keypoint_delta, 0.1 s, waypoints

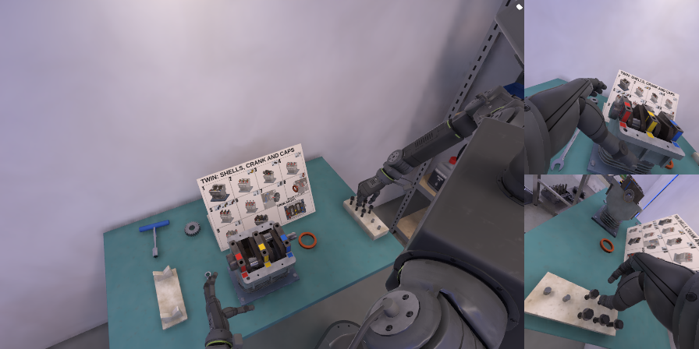R 356 861 668, -1 100 -1, -97 -1 -24, 15, tips 12 20 104, 13 58 105, 5 37 62, -8 34 56, -18 33 50. L -106 749 303, 51 36 78, 78 19 -59, 81, tips 12 25 95, 18 -104 95, 3 -104 96, -10 -104 93, -24 -101 75. Base. Camera 976, -3 72 70, 100 4 0

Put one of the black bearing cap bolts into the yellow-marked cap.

R500504499505500502496500499t501499500i500500500m500500501r500500500l500500500 L500501499500498502500498501t501501499i500500500m500499500l500500501 B500501500
